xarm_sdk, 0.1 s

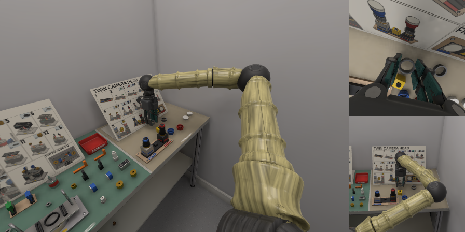R 723 -410 52, 0 -1 -100, 18 -98 1, 36. Base. Head -41 31. Camera 118 -61 492, 64 -57 -51, -66 -75 0
arm.set_servo_cartesian([722.6, -410.4, 52.1, 179.7, 0.3, 10.5])
arm.set_gripper_position(270)
base.move(0.0, 0.0, 0.0)
head.move(-41.4, 30.7)

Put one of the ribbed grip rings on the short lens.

arm.set_servo_cartesian([697.5, -390.0, 92.6, 179.5, 0.4, 10.5])
arm.set_gripper_position(229)
head.move(-41.3, 30.8)
